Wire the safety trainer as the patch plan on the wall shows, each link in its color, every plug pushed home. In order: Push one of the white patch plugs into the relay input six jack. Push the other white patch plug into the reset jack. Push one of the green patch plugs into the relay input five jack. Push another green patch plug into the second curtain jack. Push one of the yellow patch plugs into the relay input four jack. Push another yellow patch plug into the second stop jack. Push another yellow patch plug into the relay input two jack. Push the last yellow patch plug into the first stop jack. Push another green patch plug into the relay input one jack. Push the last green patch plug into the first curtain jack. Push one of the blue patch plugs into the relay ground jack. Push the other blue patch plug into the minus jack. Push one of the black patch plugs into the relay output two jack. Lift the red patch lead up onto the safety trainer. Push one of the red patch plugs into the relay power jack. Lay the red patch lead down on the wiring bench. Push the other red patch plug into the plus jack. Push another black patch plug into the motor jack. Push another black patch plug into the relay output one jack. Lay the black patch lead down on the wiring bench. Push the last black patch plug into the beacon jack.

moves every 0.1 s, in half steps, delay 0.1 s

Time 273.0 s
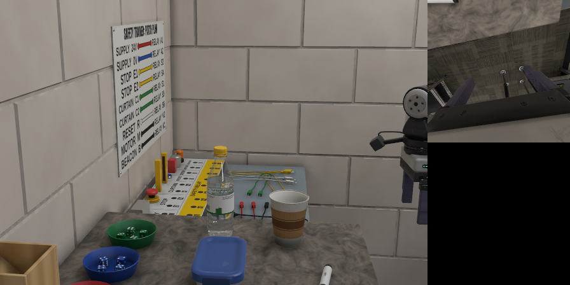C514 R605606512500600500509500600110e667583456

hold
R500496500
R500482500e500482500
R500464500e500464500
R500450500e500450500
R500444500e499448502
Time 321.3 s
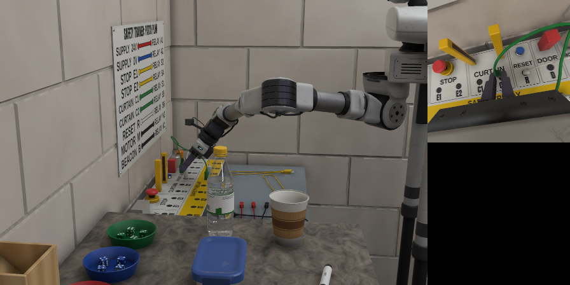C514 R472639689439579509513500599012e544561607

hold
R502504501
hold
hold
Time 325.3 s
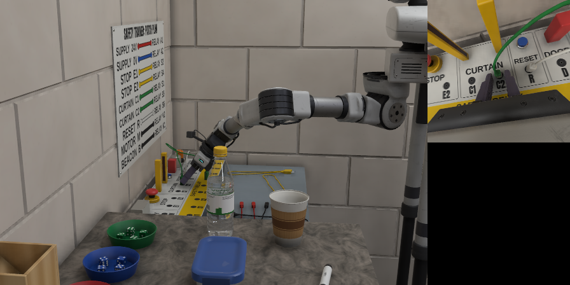C514 R473648689438578508513500599026e542567608

R514484499
R529468502500500496500
R545454509498500492500
R563440523497500485500e507450504
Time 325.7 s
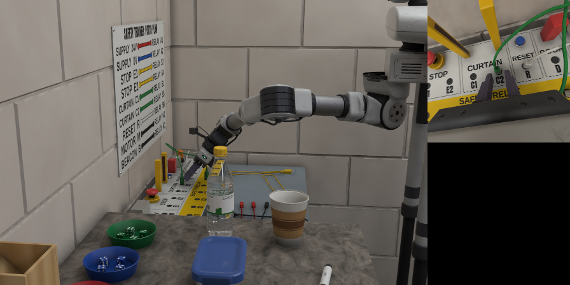C514 R477644689440579508513500599026e543565607

R578432541496500475500e504440523
R567446539497500476500e501456523
R538472523499500486500e500478516
hold
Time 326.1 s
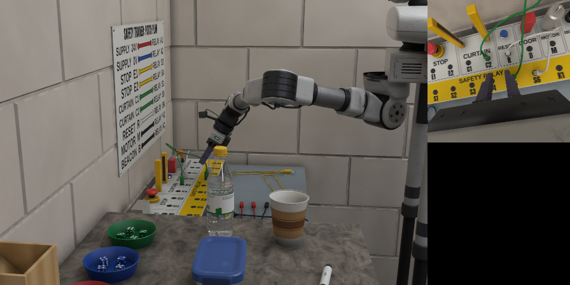C514 R490632696451587506513500599026e544555609

hold
hold
R538482530499498481490
R576464560495498463500
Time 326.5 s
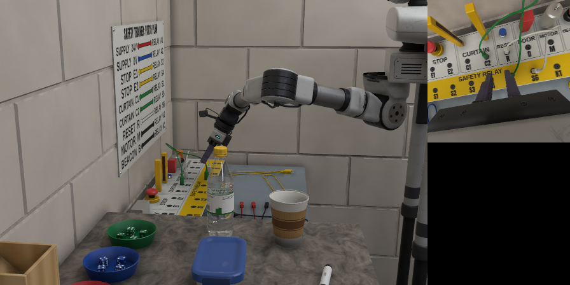C514 R491632696453588506512500599026e544554610

R604462580495498451500e482488566
R612476579494498449500e480500574
R614490579495498447500e478516577
R615500581493498446500e478532582
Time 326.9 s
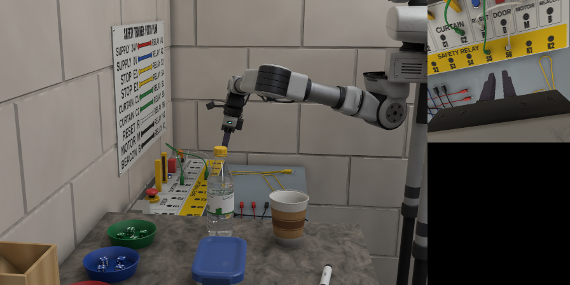C514 R511626711483599502511500599016e541552621

R612508582495498447500e480544582
R611514581495498447500e484550583
R609522576496498450500e488556580
R605530574496498450500e492564580
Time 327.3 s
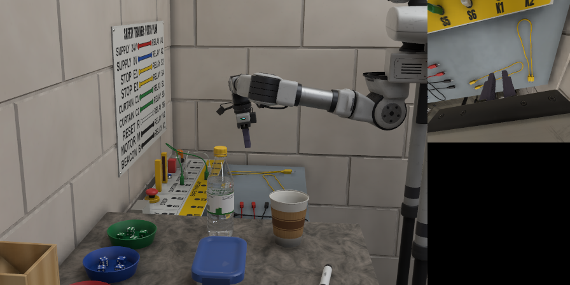C514 R534627727520598498509500600016e537560637

R600542571496498454500e498568574
R592554569498498458500
R586564563499498465500
R578570557498498470500
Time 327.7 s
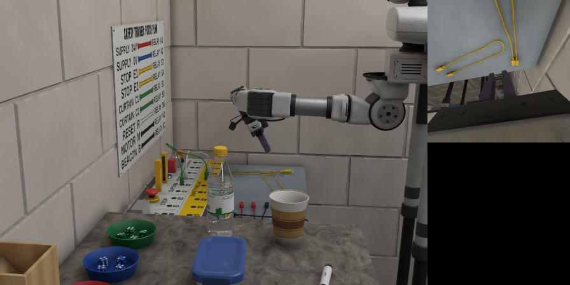C514 R554636741549587496508500600016e537574653

R566568541499498477500
R552558526500500484500e511546529
R533542511
R517530502
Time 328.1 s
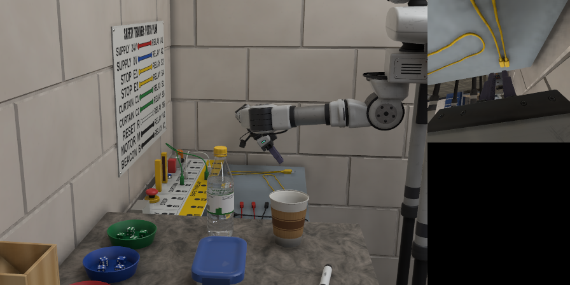C514 R566649749561579495508500600016e539587662

R507516499
hold
hold
R513502501
R528504499
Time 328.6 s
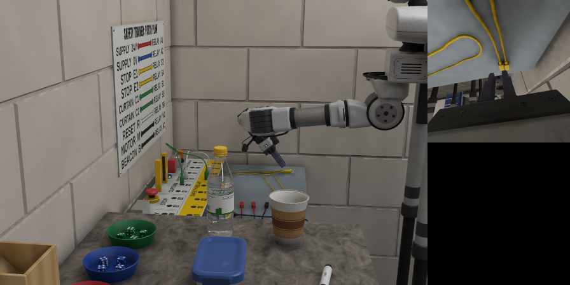C514 R568652749561579496507500600016e540589663

R542506498
R547508498
R541516500
R530522500e503508504
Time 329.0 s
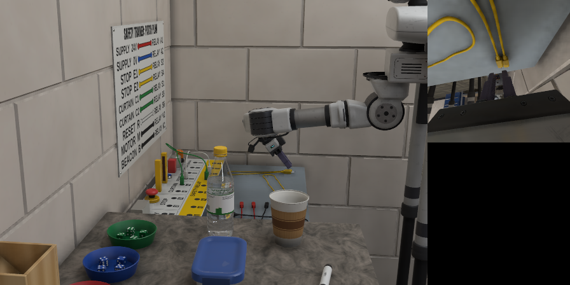C514 R575653749561579496507500600016e540591662

R518526501e503508504
R512524500e503508504
R504518500
R501512498
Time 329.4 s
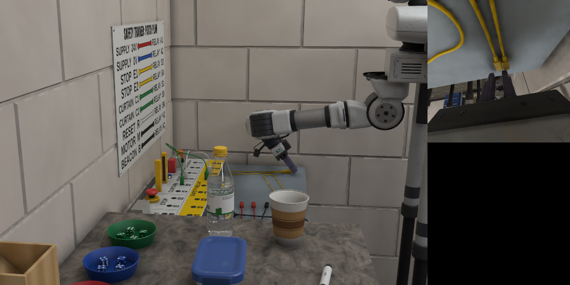C514 R579658749561579496507500600016e540592663

hold
hold
R498510499498500499484
hold
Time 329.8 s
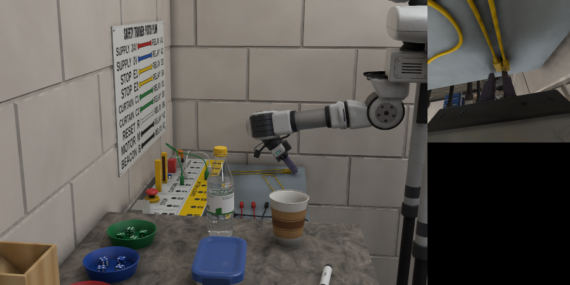C514 R580658749562579496507499600016e540593663

hold
hold
hold
hold
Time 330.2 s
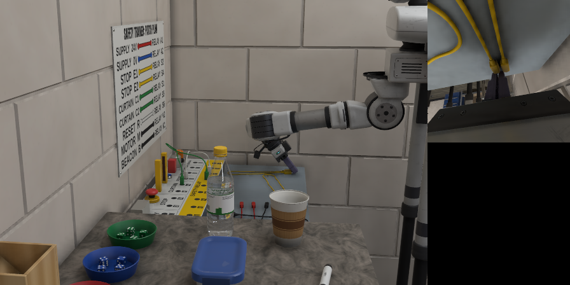C514 R580659749562578496507499600002e540593663

R499506497
R500504491
R501502482
R502500471
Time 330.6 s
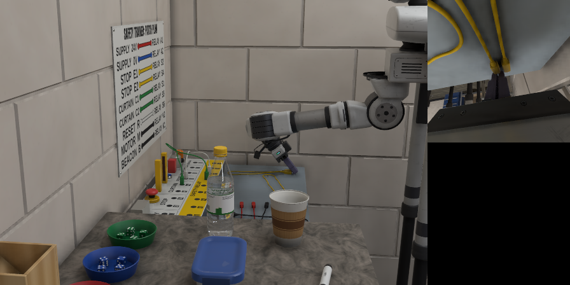C514 R580659748562578496507499600002e540593663

R503500470
R502500476
R501502485
R499500493
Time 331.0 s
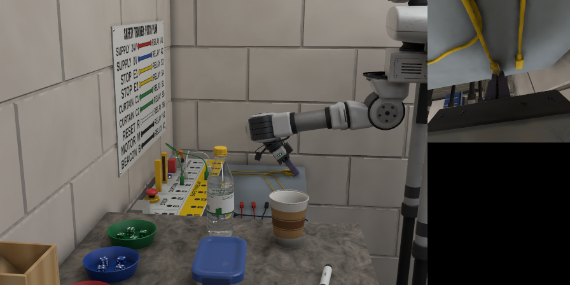C514 R580659743562579496507500600002e539593658

hold
hold
R500500500500500500523
hold
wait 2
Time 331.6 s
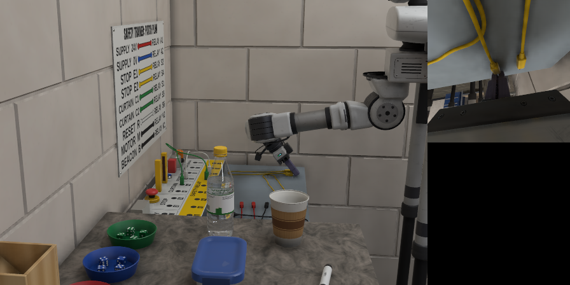C514 R580659742562578496507500600002e539593657

hold
hold
hold
R500492500
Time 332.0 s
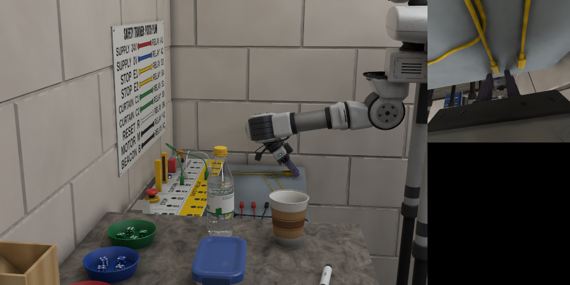C514 R580659742562578496507500600025e539593657

R500480500
R488466500499500497500e496480495
R472458501499500493500e496484498
R450454504499500486500e499492502
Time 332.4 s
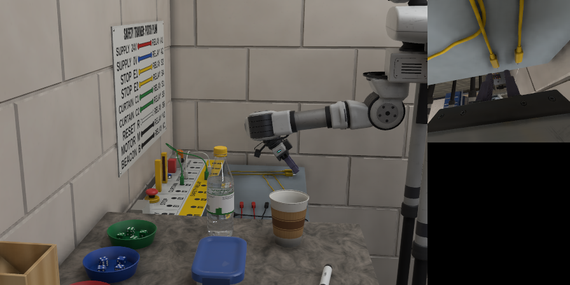C514 R579654742563578495507500600025e539592656

R428454506498500478500e502500513
R431472505498500478500
R452498504500500484500
R478518502499500490500
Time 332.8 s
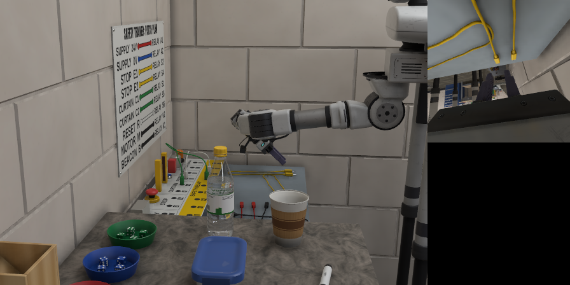C514 R566647743572569495507500600025e539591658

R495524502
R503518499
R503510499
hold
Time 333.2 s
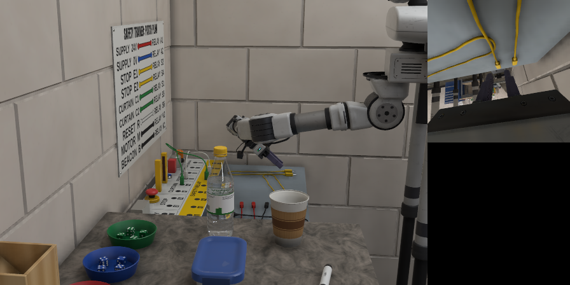C514 R565651743574567495507500600025e540595660

hold
R503502499
R513510498500502500500
R524518497
R532526499500502500500
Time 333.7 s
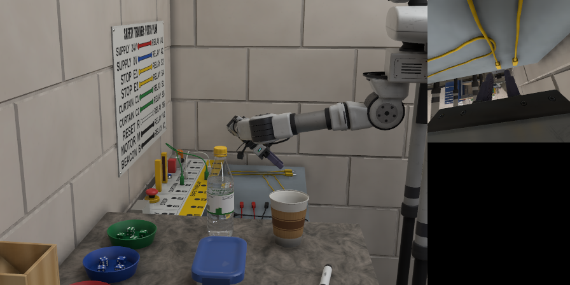C514 R566652743574567494507500600025e540595660

R532528499502502501500
R526526498
R519522499e501506503
R509516500
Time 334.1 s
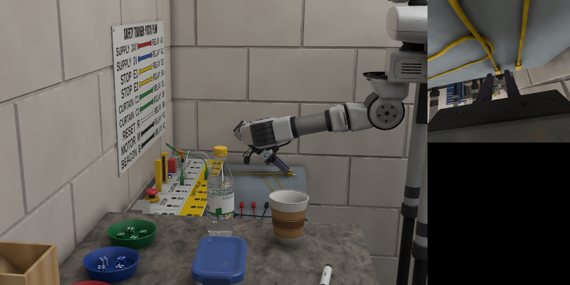C514 R572657743574567494509500600025e541599659

R504510500
hold
hold
R500500500
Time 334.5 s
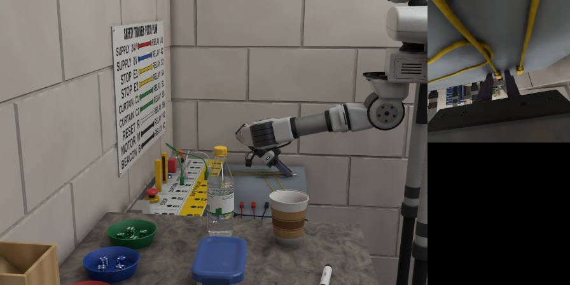C514 R573659743574567494509499600025e541599659

hold
hold
R500500500500500500475
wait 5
R500492500
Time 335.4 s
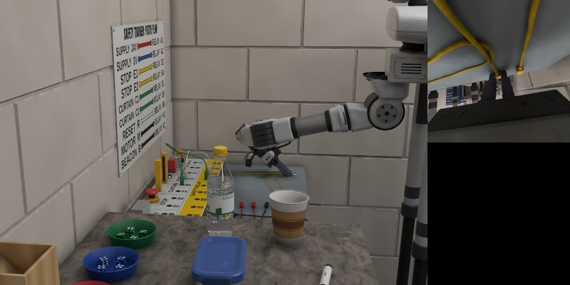C514 R573659743574567494509499600012e541599659

R500476500
R495454497500500504500
R483432489500500509500
R465416476501502519500e482428467
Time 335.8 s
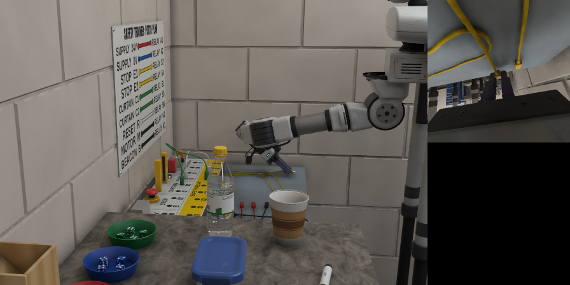C514 R573655743573568494509500600012e540597658

R442408461503502531500e479404454
R421408445504502543500
R406416435503500552500
R392428427504502559500
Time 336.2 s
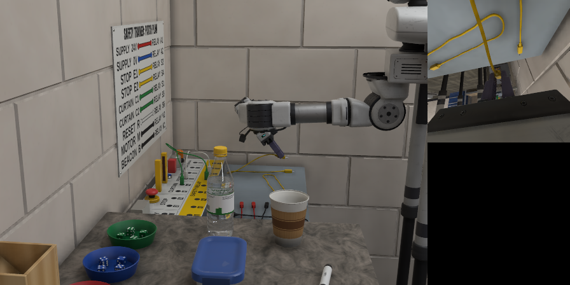C514 R562637735558581495510499600012e536579649

R383442422506502565500e510398414
R377454416506502567500e520404410
R376466414507502570500e529414402
R375478411508502573500e535430403
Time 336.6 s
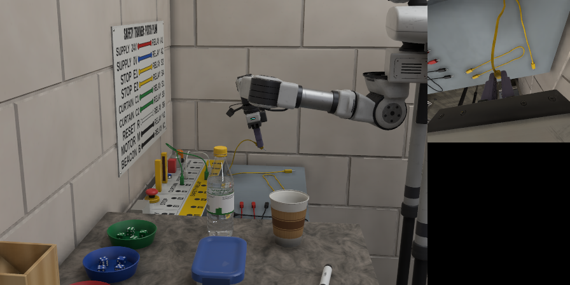C514 R539625720518598498511500599012e538559631

R375486408508502573500e538450402
R376500409507502570500e532496401
R381516414506502567500e527524405
R389540423508500559500e522538423
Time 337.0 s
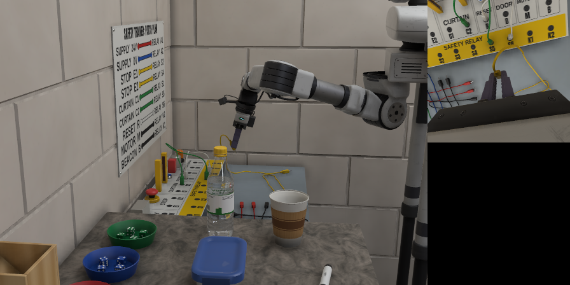C514 R514622702468595504512500599012e545550611

R400562433506500551500e514542446
R422576450505502537500e505556462
R450578470504502523500e497558480
R475568487503500511500e494550494
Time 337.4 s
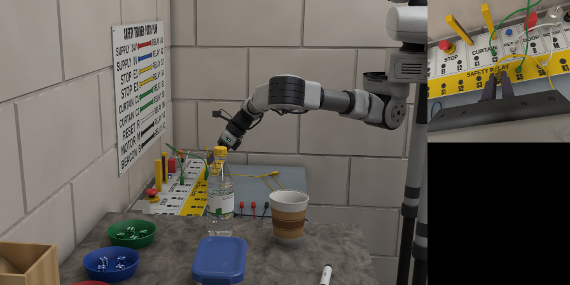C514 R494632688437578508514500599012e548558599

R492552498
R499532502
hold
R500504500
